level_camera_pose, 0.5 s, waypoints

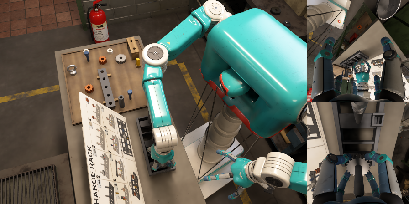R 62 940 325, 0 100 0, 86 0 -51, 47, tips 0 -28 122, 29 0 122, 0 32 123, -30 0 123. L 264 815 236, -34 92 20, 20 28 -94, 126, tips 0 73 123, 73 0 123, 0 -73 123, -73 0 123. Camera 1005, 3 85 53, 100 -3 0
R515735331500600500586500449047t500500500i500500500m500500500r500500500 L566704309466592520520528406126t500500500i500500500m500500500r500500500

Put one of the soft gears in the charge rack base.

R515738331500600499586500448032t500517493i473507488m496467484r533506483
